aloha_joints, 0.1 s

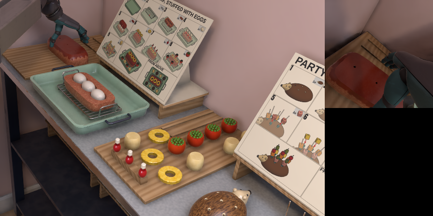R joints -51 91 309 -28 -66 52, 650 644 60, 0 0 -100, 100 9 0, 93, tips 15 -20 116, 21 113 113, 4 115 117, -12 115 113, -28 111 92. Torso joints 605. Base. Camera 82 -802 731, 51 69 -52, 84 -53 12
[-0.898, 1.592, 0.309, -0.494, -1.157, 0.904, 1.00, 0.015, -0.020, 0.116, 0.021, 0.113, 0.113, 0.004, 0.115, 0.117, -0.012, 0.115, 0.113, -0.028, 0.111, 0.092, 0.605, 0.000, 0.000, 0.000]

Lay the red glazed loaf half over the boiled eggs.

[-0.898, 1.569, 0.308, -0.498, -1.136, 0.917, 1.00, 0.015, -0.020, 0.116, 0.021, 0.114, 0.113, 0.004, 0.115, 0.116, -0.012, 0.116, 0.113, -0.028, 0.110, 0.092, 0.605, 0.000, 0.000, 0.000]
